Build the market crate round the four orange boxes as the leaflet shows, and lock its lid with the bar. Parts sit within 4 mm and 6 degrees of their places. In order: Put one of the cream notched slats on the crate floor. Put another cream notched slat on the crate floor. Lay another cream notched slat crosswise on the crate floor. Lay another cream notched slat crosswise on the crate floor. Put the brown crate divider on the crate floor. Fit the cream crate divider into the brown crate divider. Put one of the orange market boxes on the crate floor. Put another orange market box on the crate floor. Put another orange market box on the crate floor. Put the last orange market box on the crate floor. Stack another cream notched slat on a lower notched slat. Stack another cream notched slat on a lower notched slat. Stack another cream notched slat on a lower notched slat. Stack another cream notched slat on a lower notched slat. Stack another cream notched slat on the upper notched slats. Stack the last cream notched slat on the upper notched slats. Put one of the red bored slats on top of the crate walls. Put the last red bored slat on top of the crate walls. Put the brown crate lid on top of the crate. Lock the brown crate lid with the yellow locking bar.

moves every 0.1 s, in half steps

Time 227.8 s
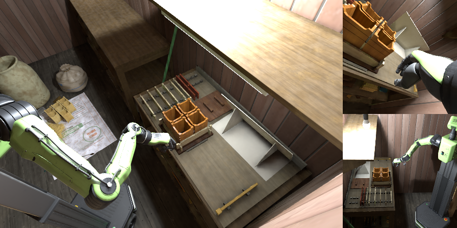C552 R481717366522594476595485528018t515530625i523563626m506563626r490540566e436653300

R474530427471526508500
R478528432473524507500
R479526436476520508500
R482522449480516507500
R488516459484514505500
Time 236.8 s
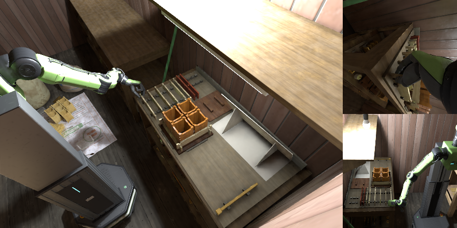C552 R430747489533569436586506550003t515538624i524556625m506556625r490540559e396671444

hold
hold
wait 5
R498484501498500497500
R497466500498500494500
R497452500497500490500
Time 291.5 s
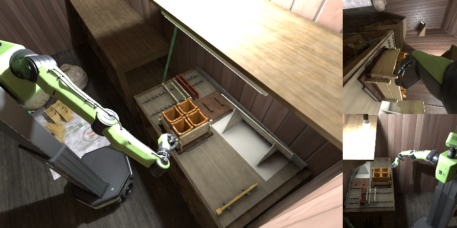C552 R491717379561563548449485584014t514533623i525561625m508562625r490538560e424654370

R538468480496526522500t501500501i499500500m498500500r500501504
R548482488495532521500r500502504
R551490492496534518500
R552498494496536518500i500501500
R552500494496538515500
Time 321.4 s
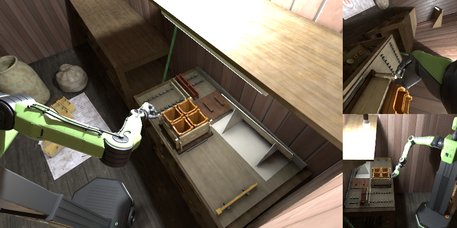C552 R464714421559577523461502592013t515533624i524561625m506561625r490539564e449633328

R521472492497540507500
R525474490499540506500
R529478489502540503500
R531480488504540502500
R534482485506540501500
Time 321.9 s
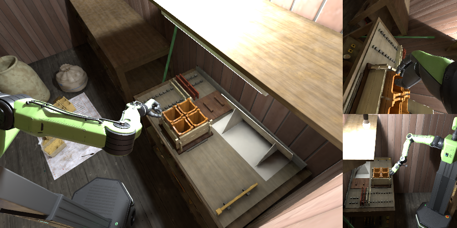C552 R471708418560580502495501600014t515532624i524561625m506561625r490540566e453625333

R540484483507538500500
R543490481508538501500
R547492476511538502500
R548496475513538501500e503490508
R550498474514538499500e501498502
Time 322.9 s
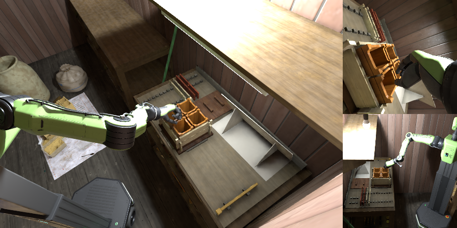C552 R496706404553584484558479579014t515532624i524561625m506561625r490540566e454622335

R545500470516530498500
R537498476513524498500
R528498480510518497500
R515496489506510498500
R505498496
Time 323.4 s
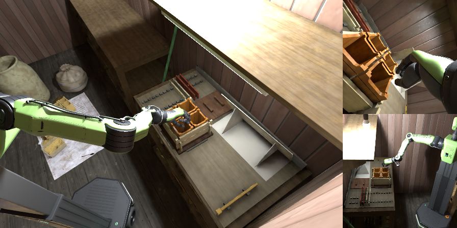C552 R504706398550585483571470564014t515532624i524561625m506561625r490540566e453624334

hold
hold
B500500501
B506500504
B517500510
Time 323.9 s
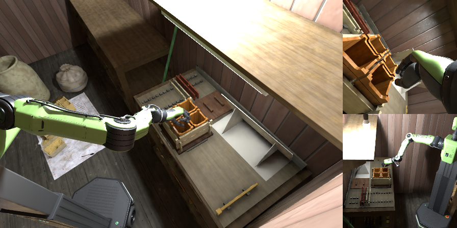C552 R504705402551585485570470565014t515532624i524561625m506561625r490540566e453624336

B531500513
B543500512
B552500517
B560500523
R498500501 B565500527
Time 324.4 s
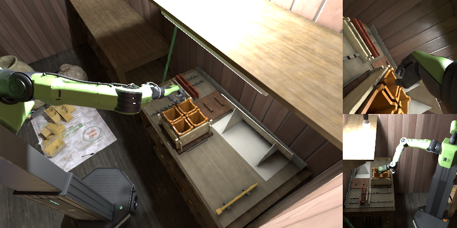C552 R499705444552585489564470571014t515532624i524561625m506561625r490540566e455623370

B567500530
B566500532
B564500532
B559500530
B550499527
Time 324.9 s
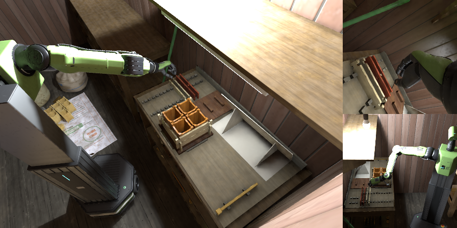C552 R488706497553585495555471578014t515532624i524561625m506561625r490540566e452624418

B539499522
B527499517
R501496492 B515498511
hold
R500498493
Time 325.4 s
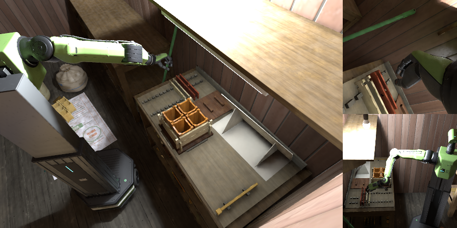C552 R483706512553585497552470580014t515532624i524561625m506561625r490540566e450624436

hold
hold
hold
R509516491504504505500 B500500500
R520530476507510513500
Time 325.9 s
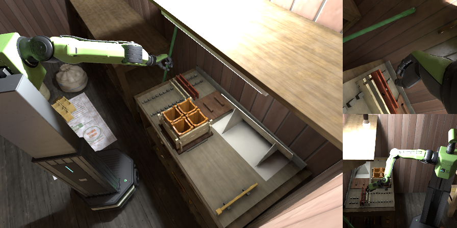C552 R484708510551586497554471579014t515532624i524561625m506561625r490540566e450624436

R529544462510514517500
R535550457512516521500
R537554456515518524500
R536554454516520523500
R536554451516520523500
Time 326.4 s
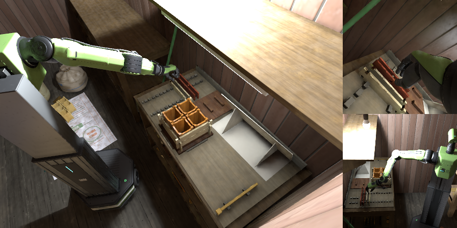C552 R492721499533594502571474565014t515532624i524561625m506561625r490540566e449631429

R535554450516520523500
R530550453515518521500
R527548458513516518500
R522544469512512513500
R514538478510510510500
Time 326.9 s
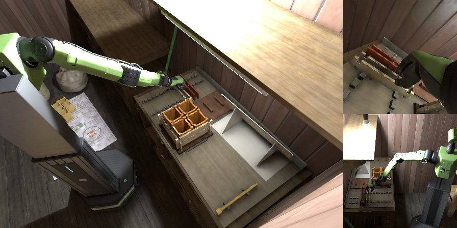C552 R499734489518598510583479551014t515532624i524561625m506561625r490540566e444642423

R506522488
R502508496
hold
hold
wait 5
R501502502
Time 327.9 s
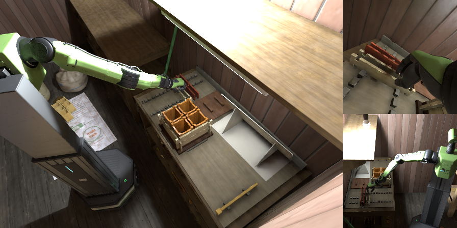C552 R499736488517598511584480550014t515532624i524561625m506561625r490540566e443645422

R502508506
R501520504
R500526503
R500526500
R500518500500500500500
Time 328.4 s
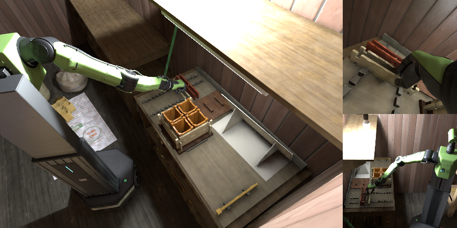C552 R499741488517598511584480550014t515532624i524561625m506561625r490540566e439651424

R500510500
hold
hold
hold
hold
Rt500505500i500496500m500495500
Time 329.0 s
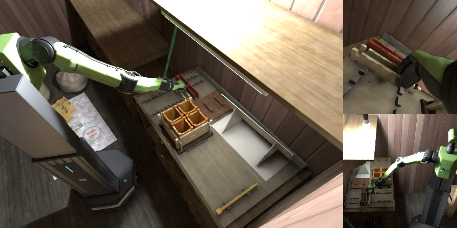C552 R500742488517598511584480550014t515532624i524561625m506561625r490540566e438653424

hold
Rt500505500i500496500m500495500
Rt500501500i500496500
Rt501500500i500495500m500500499
Rt501506498i499499499m500498498
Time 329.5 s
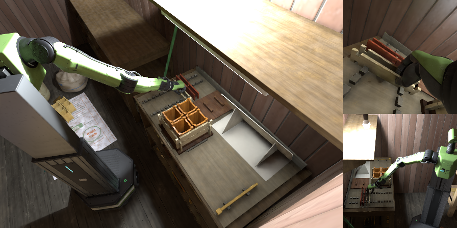C552 R500742488517598511584480550007t515534625i524556626m506557625r490540566e438653424

Rt501512496i499498498m500496498r500501498
Rt502517494i498496497m499493497r500500497
Rt501515495i499494498
Rt501513496r500500497
Rr500500497
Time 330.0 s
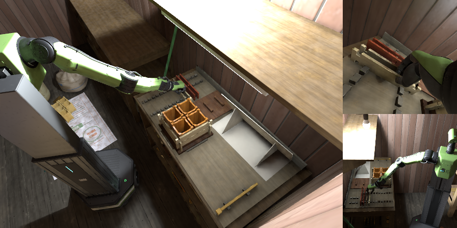C552 R499742488517598511584480550005t515537624i524557625m506557625r490540562e438653424

hold
Rr500500497
Rr500498499
Rr500498499
hold
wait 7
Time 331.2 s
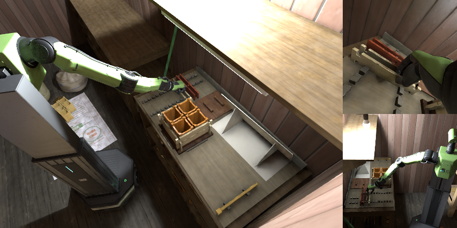C552 R499742488517598511584480550005t515537624i524557625m506557625r490538559e438653424

R500482500
R500466500
R502454499
R500450497502500499500
R500446497500500500500
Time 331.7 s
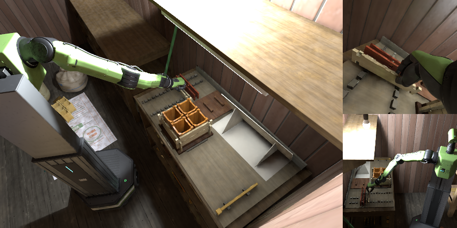C552 R500734488517598512584479550005t514537624i524557625m506556625r490538559e444643423

R505448496
R533450484498500501500
R565448470497500502500
R587448459495502504500
R591448459497504502500
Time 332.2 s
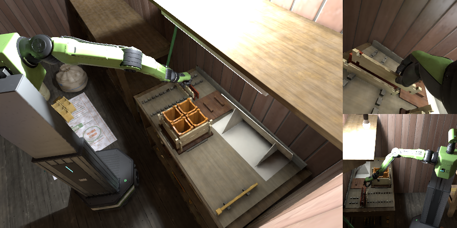C552 R511721483516598510585481550005t514537624i524557625m506556625r490538559e450624429

R585450458498506501500
R577450459500506500500
R561456465499506498500
R546464474500506497500
R524480485
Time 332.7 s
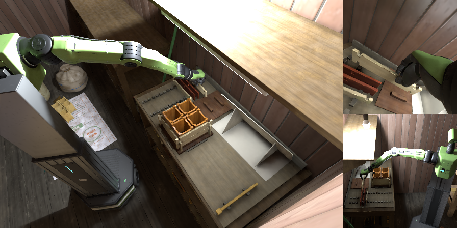C552 R529710474516598508587482546005t514537624i524557625m506556625r490538559e451621432

R508492494
hold
hold
hold
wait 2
R490496520500492503500
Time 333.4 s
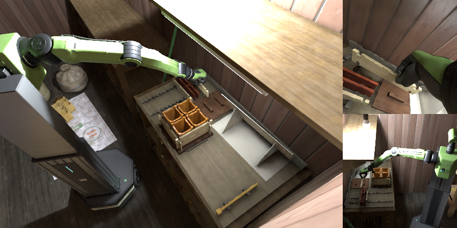C552 R530709474516598508587482545005t514537624i524557625m506556625r490538559e451620432

R481492541500482507500
R471488563501474509500
R466484569500470507500
R465482570502468506500
R464482563501468504500
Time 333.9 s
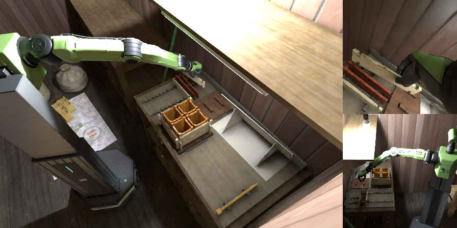C552 R522705490508599511574487565005t514537624i524557625m506556625r490538559e451619436

R468484551502474503500
R475486540502480503500
R485492523
R494498509500496500500
hold
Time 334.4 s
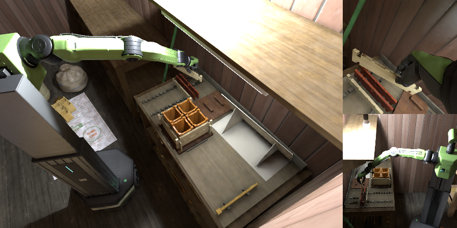C552 R518703497505599512566487574005t514537624i524557625m506556625r490538559e451618438

hold
R499498498
hold
B500500496
B500500484
B500500466
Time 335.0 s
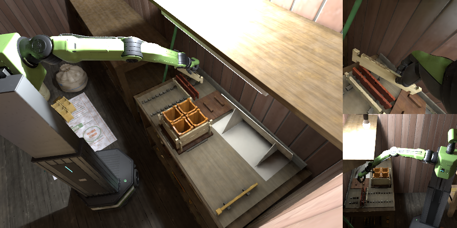C552 R520704492506599512568487572005t514537624i524557625m506556625r490538559e451618436

R503498493 B500500449
B500500437
B500500431
R500498497 B500500430
R497498500 B500500436
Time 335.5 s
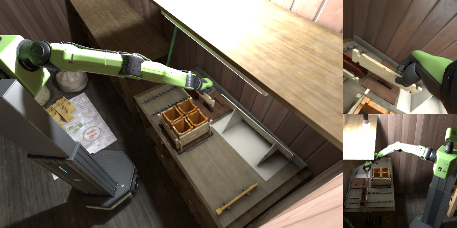C552 R535704444508599511583487555005t514537624i524557625m506556625r490538559e455619409

B500500446
B500500461
R500500503 B500500479
R499498506
R499498508
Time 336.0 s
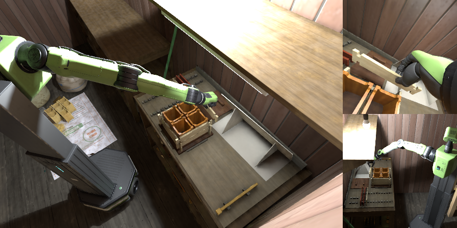C552 R537703425509599510588487546005t514537624i524557625m506556625r490538559e454619393

hold
hold
R499500498
hold
hold
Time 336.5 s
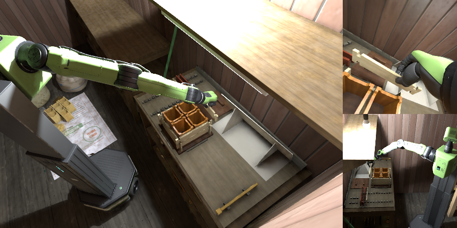C552 R537703425509599510588487547005t514537624i524557625m506556625r490538559e454618393

hold
hold
hold
hold
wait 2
R490506503500496503500
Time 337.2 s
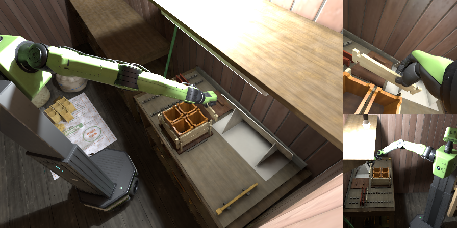C552 R537703425509599510588487547005t514537624i524557625m506556625r490538559e454618393

R481512504496492505500
R478514504496492505500
R484510505498494504500
R487506502500496503500
R491504501500496503500
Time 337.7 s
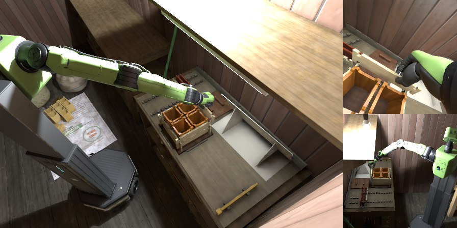C552 R532706426505600509585491552005t514537624i524557625m506556625r490538559e454618393

R492504499500498503500
R492504496498500504500
R492504496498500504500
R492504496498500504500
R492508496500500500500
